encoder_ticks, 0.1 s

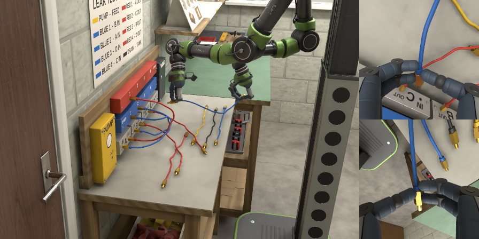R joints -25 -18 106 16 -113 62, 273 -148 935, 8 -31 -95, 86 -45 22, 5, tips 0 -13 128, 12 8 129, -12 10 130. L joints -25 23 64 -24 -112 -42, 540 46 961, 8 -7 -99, -43 90 -10, 4, tips 0 11 126, 12 -9 131, -12 -11 131. Torso joints 836. Base. Camera 192 1701 1614, 18 -90 -40, -98 -20 2
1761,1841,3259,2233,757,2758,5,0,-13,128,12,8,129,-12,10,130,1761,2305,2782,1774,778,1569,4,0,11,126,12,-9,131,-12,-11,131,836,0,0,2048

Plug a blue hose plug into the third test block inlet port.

1721,1868,3258,2146,753,2594,0,0,-5,125,12,0,124,-12,-2,120,1777,2304,2825,1746,776,1495,0,0,5,123,12,-1,126,-12,-4,126,836,0,0,2048
